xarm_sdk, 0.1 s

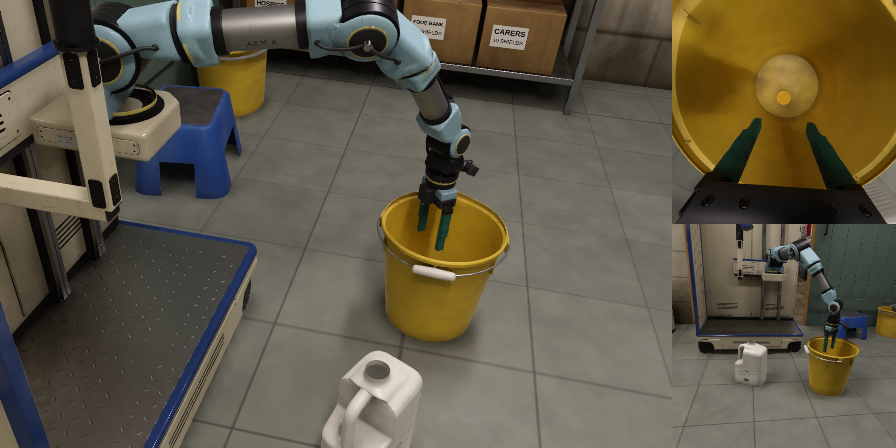R 426 -684 237, 0 0 -100, -81 -59 0, 66. Camera -718 -653 1041, 81 13 -58, 20 -98 6
arm.set_servo_cartesian([425.7, -683.8, 236.8, -180.0, 0.1, -54.1])
arm.set_gripper_position(697)

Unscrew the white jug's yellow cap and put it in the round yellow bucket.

arm.set_servo_cartesian([425.6, -684.0, 287.5, -179.9, 0.4, -54.1])
